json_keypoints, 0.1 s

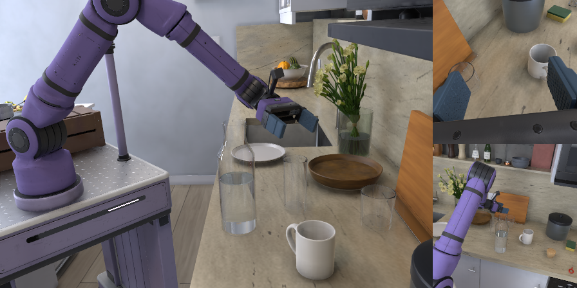R 798 377 258, 93 -15 -32, -14 -99 7, 94. Camera 1349 -311 511, -74 59 -31, 64 77 -6
{"arm": {"points": [686.2, 395.5, 296.8, 806.2, 433.4, 254.2, 790.5, 320.8, 262.2]}}

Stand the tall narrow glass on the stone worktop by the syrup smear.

{"arm": {"points": [662.3, 426.6, 277.7, 786.0, 456.0, 239.3, 761.4, 344.8, 243.9]}}
